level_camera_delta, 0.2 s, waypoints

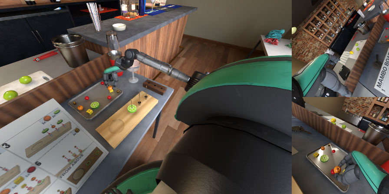R -188 405 445, -15 94 -29, -95 -5 32, 11, tips 15 28 124, 15 64 126, 7 45 66, -10 42 59, -21 40 53. L -514 54 -146, -31 93 18, 41 31 -86, 96, tips 15 12 123, 21 -106 124, 4 -106 125, -13 -107 122, -28 -104 102. Base. Head -43 46. Camera 508, 2 74 67, 100 -3 0

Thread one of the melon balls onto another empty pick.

R511493501500481500489t500506499i501494499m500500500r500500500l500500500 B500500500
